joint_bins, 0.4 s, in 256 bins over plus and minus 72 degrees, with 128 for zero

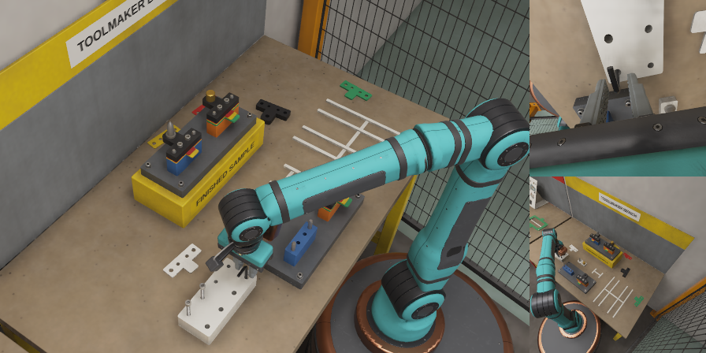R joints -43 -8 111 -4 82 142, 430 321 84, -2 -12 -99, 99 -15 0, 26. Camera 147 1043 1292, 22 -62 -76, -91 -41 7

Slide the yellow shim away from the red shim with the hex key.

128 128 128 128 128 128 0
